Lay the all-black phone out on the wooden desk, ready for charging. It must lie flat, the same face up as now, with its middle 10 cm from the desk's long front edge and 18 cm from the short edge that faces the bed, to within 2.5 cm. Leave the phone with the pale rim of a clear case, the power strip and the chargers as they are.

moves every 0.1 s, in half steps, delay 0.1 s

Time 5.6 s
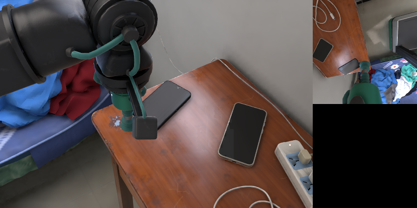C549 R491599327500600500414500448040e468556319

hold
R501502508
R503508518
R509516540
R513526564
R516534582
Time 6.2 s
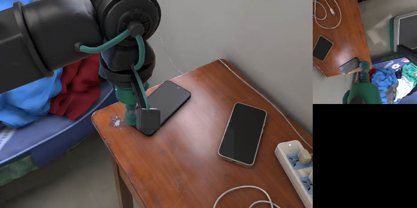C549 R493603335500600500414500448040e470559326

R517540589
R516544591
R516544591
R517548589
R517552584
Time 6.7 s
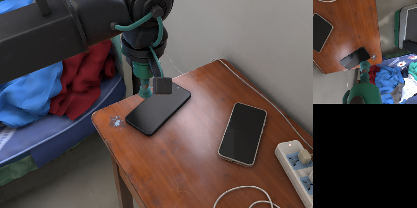C549 R498615359500600500414500448040e476569348

R516558582
R514560579
R512552562
R508540544
R503524523
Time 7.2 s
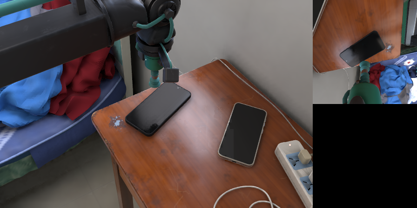C549 R501630378500600500414500448040e480581364

R500510511
R500504504
hold
hold
R502500499
R505508496
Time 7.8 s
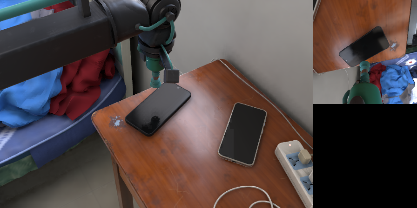C549 R501631379500600500414500448040e480582366

R508520492
R509540492
R509556492500500500460
R507554495
R501542497
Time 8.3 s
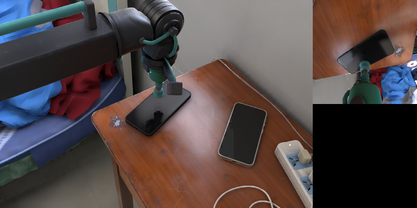C549 R504640377500600500414500448040e482592364

R499528498
R500520500
R500512500
R500506500
hold
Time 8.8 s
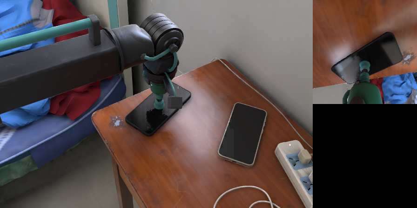C549 R504646377500600500414500448000e482596364

R500506500
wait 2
R500498500
R501486497
R500470491
R502458484
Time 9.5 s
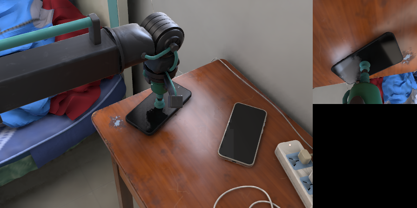C549 R504643377500600500414500448000e482593363

R504464483
R503474486
R500488491
hold
hold
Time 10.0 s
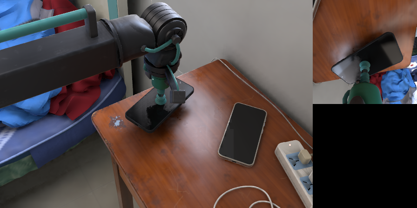C549 R504638373500600500414500448000e483589361

hold
R500498491
R503496477
R507494456
R510494437
R513496418
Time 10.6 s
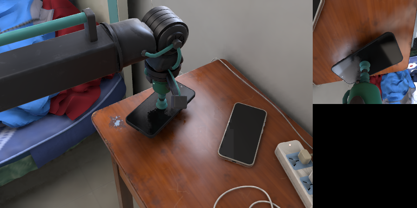C549 R505637367500600500414500448000e484588353

R514502411
R512518423
R508532444
R504534470
R502526488
